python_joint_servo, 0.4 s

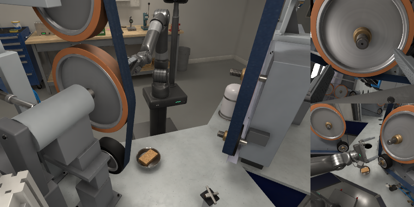R joints 29 -4 -5 122 19 -30 40, 534 -361 571, 74 -68 0, -37 -41 -84, 110. Camera 1357 -453 938, -80 25 -55, 29 96 1
arm.servo_j([0.499, -0.070, -0.080, 2.127, 0.334, -0.515, 0.692])
arm.gripper.move(0.110)

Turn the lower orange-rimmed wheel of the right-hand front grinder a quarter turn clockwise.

arm.servo_j([0.498, -0.083, -0.077, 2.136, 0.345, -0.512, 0.681])
